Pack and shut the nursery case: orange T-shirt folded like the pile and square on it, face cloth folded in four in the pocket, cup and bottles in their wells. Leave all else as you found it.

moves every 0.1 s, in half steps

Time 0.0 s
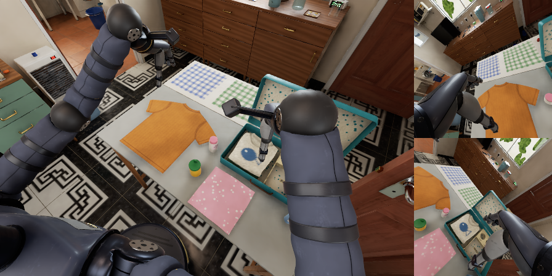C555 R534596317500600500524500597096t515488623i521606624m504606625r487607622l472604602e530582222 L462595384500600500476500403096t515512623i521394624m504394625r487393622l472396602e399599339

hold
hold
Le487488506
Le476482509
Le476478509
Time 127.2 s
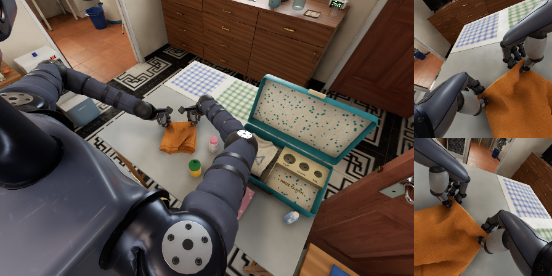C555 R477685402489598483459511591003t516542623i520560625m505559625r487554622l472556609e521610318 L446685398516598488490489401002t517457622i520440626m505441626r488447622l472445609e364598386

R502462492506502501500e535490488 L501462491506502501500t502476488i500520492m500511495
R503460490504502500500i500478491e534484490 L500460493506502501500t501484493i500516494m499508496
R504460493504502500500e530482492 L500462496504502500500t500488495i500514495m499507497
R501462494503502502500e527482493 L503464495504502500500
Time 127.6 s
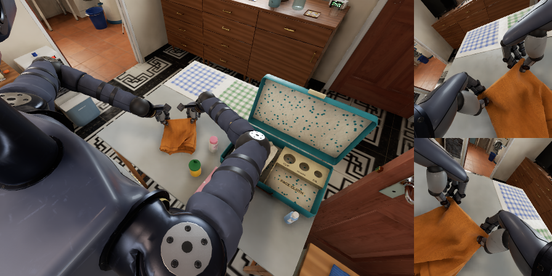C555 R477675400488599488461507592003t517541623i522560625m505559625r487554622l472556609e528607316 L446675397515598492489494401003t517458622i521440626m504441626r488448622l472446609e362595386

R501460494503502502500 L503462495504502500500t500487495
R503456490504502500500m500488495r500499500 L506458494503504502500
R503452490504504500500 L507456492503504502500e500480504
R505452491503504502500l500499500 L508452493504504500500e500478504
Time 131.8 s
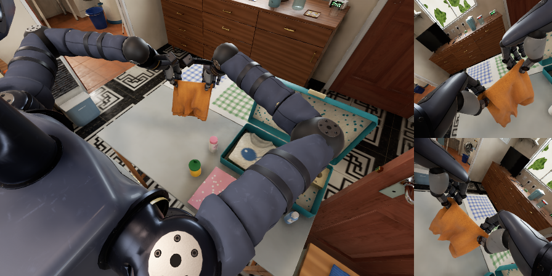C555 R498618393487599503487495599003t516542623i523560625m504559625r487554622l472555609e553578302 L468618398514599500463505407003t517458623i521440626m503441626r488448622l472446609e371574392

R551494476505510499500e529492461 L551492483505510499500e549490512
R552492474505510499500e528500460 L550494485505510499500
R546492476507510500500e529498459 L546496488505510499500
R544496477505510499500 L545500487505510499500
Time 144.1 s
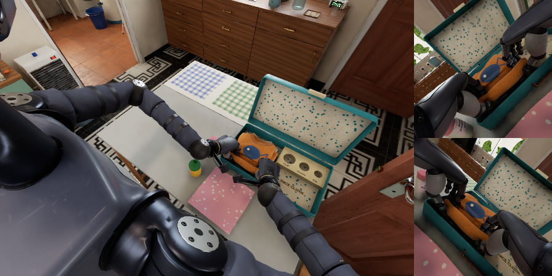C555 R550674330502597526535475590016t515531625i521562626m504562625r487562622l472564609e563602225 L525675350524597510424525440014t515468625i521439626m504439625r488439622l472438609e432612378

R496498491493500505500t500494500i500505499m500505500r500503500l500504500 L493500492493500505500t499507500i500494500m500493500r500495500l500494500
R492498486492500507500t500499499m500504500r500502500 L491500488493500505500t500502500i500496500m500495500
R486500480492500507500t500499500 L488498484492500507500t500499500
R484500477492500507500i500500501l500501500 L484498479492500507500t501501500r500499500
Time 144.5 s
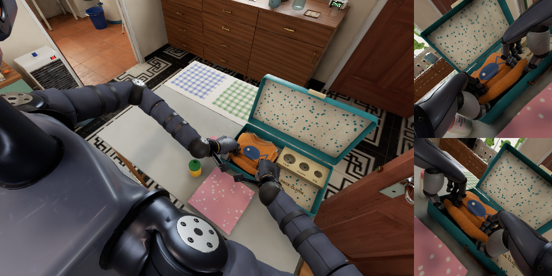C555 R548674327498598521535481592021t515532623i521567625m504568625r487566622l472568609e564599224 L523674348521598505424519438022t514469624i521432625m504432625r488434622l472432609e432612379

R484498479492500507500t500500501m500499500r500497500l500497500 L485496478492500507500
R487496486492500507500t500504499i500498499 L489496480489500507500t501508501m500499500r500498500l500498500e502492504
R492492493492500507500t500504499i500499499r500499500l500499500 L492492491492500507500i500501500
R498486499493500505500t500497500i500501500m500501500r500503500l500504500 L495486497493500505500i500499500m500499500r500498500l500497500
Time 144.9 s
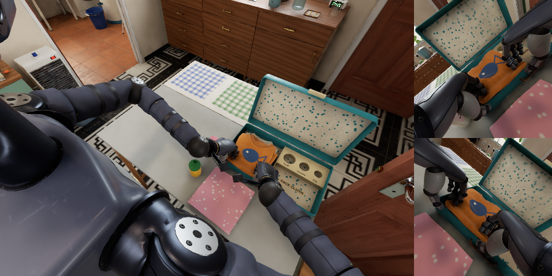C555 R545673324493599515536489593019t515532623i521566625m504567625r487563622l472565609e564597223 L520673344516599498423511437027t515474624i521432625m504430625r488432622l472431609e432611379

R501478498494500503500t500493501i500502501r500505500l500506500 L496478500493500505500m500501500
R503472499494500503500t500492501i500503501m500503500r500506500l500506500 L495472501494500503500t500502500i500498500m500499500r500498500l500497500
R504470498493500505500i500502500m500502500 L496470502495500504500m500499500r500498500l500498500
R503468499494500506500t500496500i500503500m500503500r500504500l500503500 L496470502494500506500t500504500i500496500m500497500r500496500l500496500
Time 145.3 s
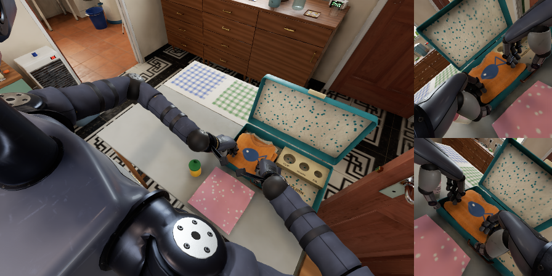C555 R546668323490599509537495593029t515525624i521569626m504570625r487570622l472572609e565594223 L519668344513599494423506437031t515476624i521431625m504430625r488430622l472428609e431608381

R504466500493500505500t500496500i500503500m500503500r500503500l500503500 L499466506493500508500i500497500
R511464502489500503500i500503500m500503500r500503500l500503500 L498464511492500509500t500504500i500496500m500496500r500496500l500496500e502466513
R518460506487498502500t500496500i500504500m500504500r500504500l500504500 L499460518494502510500t500504500i500497500r500496500l500497500
R524458507487498502500t500496500 L501458526494502510500t500504500i500496500m500496500r500496500l500496500
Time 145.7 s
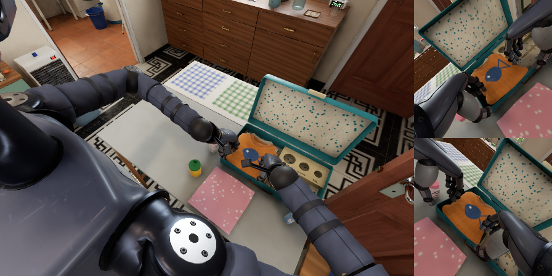C555 R547661323488599503537501593036t515521624i521572626m504573625r487573622l472575609e566590224 L519661345507599489422499437038t515479624i521427625m504426625r488426622l472424609e431601384

R526456511488500505500t500495500i500505500m500504500r500504500l500505500 L504454533493500512500t500504500i500496500m500496500r500496500l500496500
R532452516488500505500i500503500 L503452539493500512500t500504500i500496500r500497500
R538448518487500502500t500495500i500505500m500505500r500505500l500505500 L504448541494500510500t500504500i500496500m500496500r500496500l500496500
R538448518487500502500 L505448540493500508500
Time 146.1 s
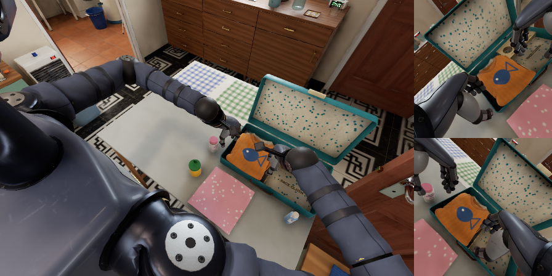C555 R555650326485599493536512593047t515516624i521578626m504578625r487578622l472581609e568588228 L519650353498599484423488438048t515485624i521421625m504421625r488421622l472419609e430594387

R524466511 L504466525e501472505
L501488510498500503500
hold
L499500497
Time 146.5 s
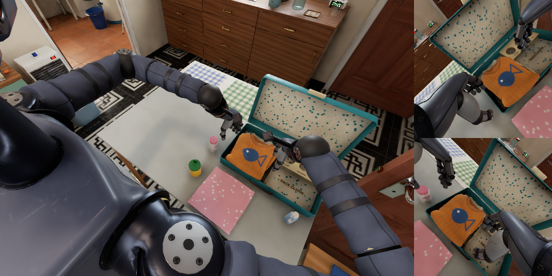C555 R558645327484598490536515592052t515513624i521580626m504581625r487581622l472583609e568587230 L519645357495598481423485438051t515486624i521420625m504420625r488419622l472417609e430590387

hold
hold
L500502500
L500502500
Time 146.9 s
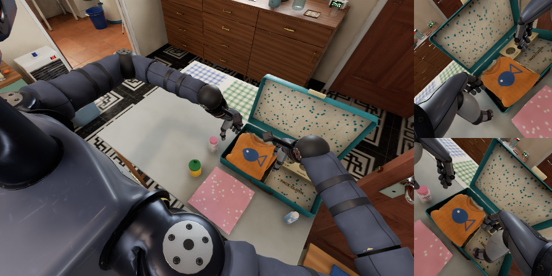C555 R558645327484598490536515592052t515513624i521580626m504581625r487581622l472583609e568587230 L519646357495598482423485438051t515486624i521420625m504420625r488419622l472417609e430590387

hold
hold
R502520529502496501500t500503500i500499500r500495500l501495500e506506526 L524522511501504498500t500498500i500501500r500504500l500505500
R506540557503492499500t501511499i500495499m500497499r500494500l501494500 L545542522502508497500t501489499i500505500m500502500r500506500l500506500
R511550569503492499500t500504500i500496500m500496500r500497500l500498500 L554552527500508496500t500496500i500503500m500503500r500503500l500502500
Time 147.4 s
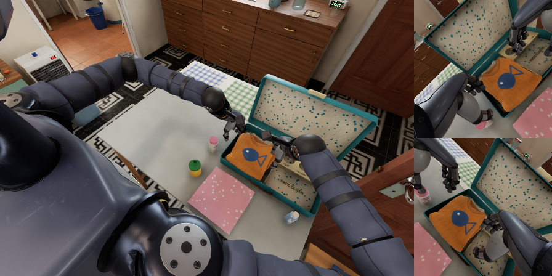C555 R558649333485598491533514593047t515517624i521579625m504580625r487577622l473579609e569589235 L524650359496598482421486440048t515483624i521421625m504420625r488423622l473421609e433592386

R510550563504492500500t500507500i500492500m500491500r500495500l500493500 L552550526500508496500t500493500i500508500m500509500r500505500l500507500
R507544555504492500500t500502500i500490500m500489500r500495500l500495500 L544546521502508497500t500498500i500510500m500512500r500505500l500505500
R505540542504494500500t500507500i500492500m500488500r500491500l500489500 L539538516503508495500t500493500i500511500m500512500r500509500l500508500
R505534531505494499500t500504500i500497500m500498500l500495500 L530536513501506494500t500496500i500504500m500502500l500505500
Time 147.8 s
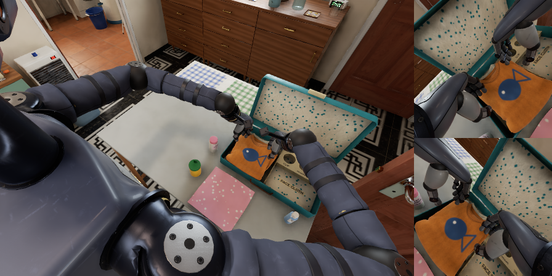C555 R560660345484598492528512595030t515523624i521568625m504568625r487571622l472572610e569596247 L534660363497599483417488445030t515477624i521432625m504432625r488429622l472427609e438598381

R505532519505494499500t501514497i500494498m500498499r500494500l500495500 L522534510501506494500t501486497i499505499m500502499r500506500l500506500
R504532509503496499500t500501500i500497500m500497500l500496500 L512532507t500499500i500503500m500504500l500503500
R502530504502498501500t500501501i500497501r500496500 L504528505501502498500t499499500i500504500r500504500l500504500
R500528500t499499502i500499501m500496501 L498528503t499501502e502508497
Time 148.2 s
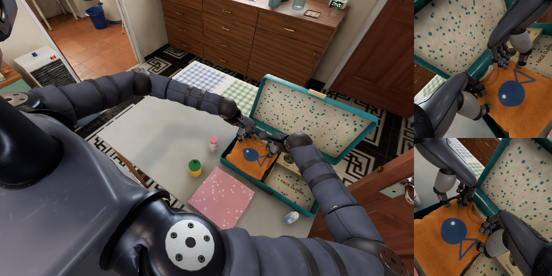C555 R561666348485599494524510596020t515529624i521564625m504564625r487564622l472565610e568599249 L537667365499599484415490448019t515471624i521437625m504436625r488435622l472433609e439602379

R501528498t500502501i500498500m500498500 L496526502m500502500
R500528500t501512497i500492498m500496499r500494500l500494500 L500526504t500496499i500502499m500502499r500504500l500504500
R500526500t501515495i500490497m500495498r500493500l500493500 L501528503t501486496i500508498m500505499r500507500l500507500
R500522500t501510497i500493498m500496499 L500526500t501489497l500507500
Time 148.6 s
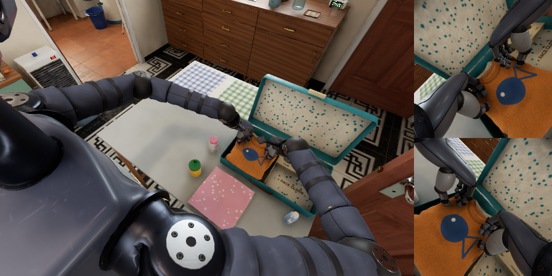C555 R561672348484599494524510596004t516539622i521557624m504560624r487558622l472560610e568602250 L537673366499599484415490448010t515465623i521441624m504439624r488440622l472438609e440604378

R499518502t500501500i500499500m500499500 L501520498
R499516502t499495502i500502501 L500514500t500499500i500501500m500502500r500503500l500503500
R500514500t499494502m500501501r500499500l500499500 L499514502t500503501i500499501
R502514501i500503502r500499500l500498500 L501514503t500504501m500500501
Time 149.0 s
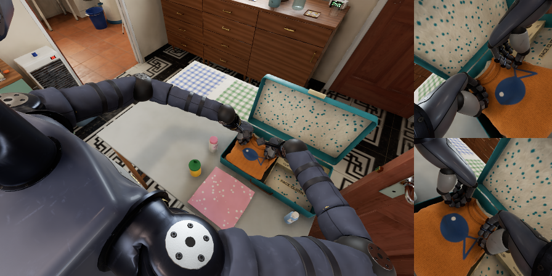C555 R561674349485599495525509597002t516539622i521555623m504557623r487555621l472558610e567603251 L538675366500599484415491448000t516459622i521446623m504444623r488446622l472444609e440605377

R503514502t500496501m500502502 L502514504t499504501i500498501r500501500l500501500
R504512505 L504514505t499504502r500501500l500501500
R506512506t499497501r500500501 L505514507t499504501i500496502
R508512509t499497501l500499500 L506512510m500497502l500501500
